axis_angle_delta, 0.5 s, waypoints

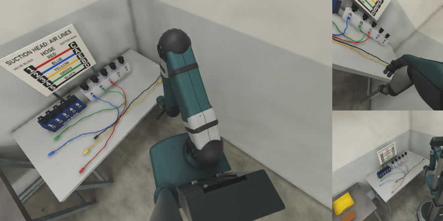R 450 79 142, 21 3 -98, 97 15 21, 34, tips 15 22 124, 24 71 125, 7 71 125. Base. Head -15 62. Camera -2 158 927, 45 -12 -88, -25 -97 0

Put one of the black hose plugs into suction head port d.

position: 0.2 -0.2 -0.1; rotation: 0.04 0.99 -0.14 0.2; gripper: 3.4; thumb: 0.0 0.0 0.0; index: 0.0 0.1 0.0
base: 9.6 -0.9 -11.3
